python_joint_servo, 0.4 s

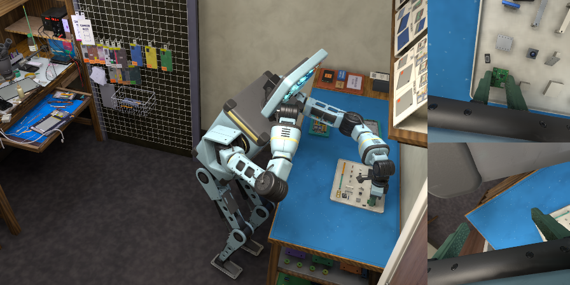R joints 130 27 -50 129 -50 115 -65, 270 -129 1148, 0 0 -100, 0 100 0, 110. L joints 110 16 -84 61 82 -90 62, 630 116 873, 0 0 -100, -29 96 0, 25. Torso joints 395. Base. Camera 850 -1358 2329, -47 60 -65, 79 61 0
right.servo_j([2.261, 0.472, -0.877, 2.249, -0.875, 2.014, -1.134])
right.gripper.move(0.110)
left.servo_j([1.924, 0.275, -1.467, 1.069, 1.430, -1.566, 1.085])
left.gripper.move(0.025)
torso.move(0.395)
base.move(0.000, 0.000, 0.000)

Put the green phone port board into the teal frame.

right.servo_j([2.260, 0.472, -0.877, 2.249, -0.876, 2.014, -1.135])
left.servo_j([1.923, 0.274, -1.461, 1.069, 1.427, -1.571, 1.084])
left.gripper.move(0.023)
